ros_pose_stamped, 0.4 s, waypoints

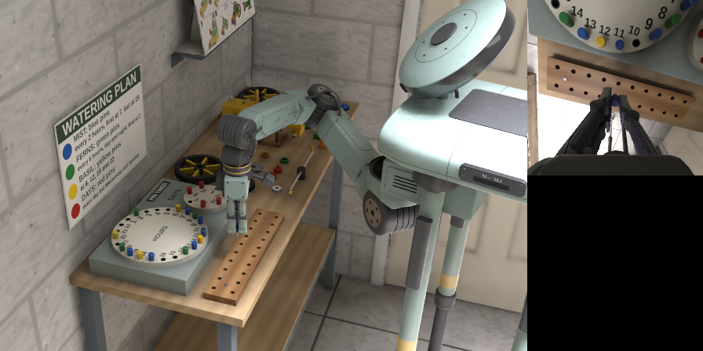R 536 186 107, -1 0 -100, 49 -87 0, 11. Base. Camera -244 1309 1045, 46 -73 -51, -84 -54 2
pose: {position: {x: 0.5356, y: 0.1864, z: 0.1067}, orientation: {x: -0.967, y: -0.255, z: 0.005, w: 0.001}}
gripper: {position: 0.0111}
base: {forward: 0.0000, left: 0.0000, turn_left: 0.000}

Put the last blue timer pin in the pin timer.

pose: {position: {x: 0.5978, y: 0.2992, z: 0.1289}, orientation: {x: -0.967, y: -0.255, z: 0.000, w: -0.001}}
gripper: {position: 0.0002}
base: {forward: -0.0001, left: 0.0000, turn_left: 0.000}
